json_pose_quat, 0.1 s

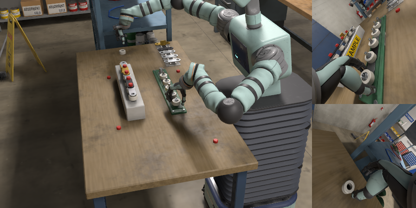R 593 -607 79, 0 0 -100, 26 -97 0, 55, tips 12 6 105, 20 73 106, 5 73 105. L 429 53 36, 2 -2 -100, -71 70 -3, 50, tips 13 -8 105, 20 -70 105, 5 -70 105. Base. Camera 771 1465 936, -15 -83 -53, -98 20 -4
{"right": {"position": [0.593, -0.607, 0.079], "rotation": [0.001, 0.991, 0.132, -0.001], "gripper": 0.055, "thumb": [0.012, 0.006, 0.105], "index": [0.020, 0.073, 0.106], "middle": [0.005, 0.073, 0.105]}, "left": {"position": [0.429, 0.053, 0.036], "rotation": [0.007, -0.386, 0.922, -0.012], "gripper": 0.050, "thumb": [0.013, -0.008, 0.105], "index": [0.020, -0.070, 0.105], "middle": [0.005, -0.070, 0.105]}, "base": [0.000, 0.000, 0.000]}

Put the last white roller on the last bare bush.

{"right": {"position": [0.593, -0.607, 0.076], "rotation": [0.000, 0.992, 0.123, -0.001], "index": [0.020, 0.072, 0.106]}, "left": {"position": [0.429, 0.053, 0.037], "thumb": [0.013, -0.007, 0.105], "index": [0.020, -0.071, 0.105]}}
